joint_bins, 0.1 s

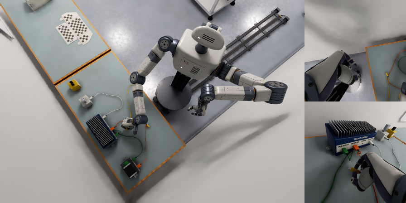R joints 47 19 -51 71 4 -92 119, 687 -229 34, 34 7 -94, 21 -98 0, 2, tips 18 34 106, 19 57 108, 6 45 65, -10 41 59, -22 40 53. L joints 152 36 -121 122 120 -82 159, 420 127 406, 20 -47 -86, -14 -88 45, 13, tips 15 -27 124, 15 -67 126, 7 -43 74, -10 -40 66, -21 -39 59. Torso joints 769. Base. Camera 729 -51 1450, -24 -7 -97, -45 89 5

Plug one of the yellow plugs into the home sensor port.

126 138 131 138 132 123 130 0 128 128 128 128 128 128 128 128 128 128 128 128 128 128 128 128 129 128 128 127 128 128 32 128 128 128 128 128 128 128 128 128 128 128 128 128 128 128 129 128 128 128
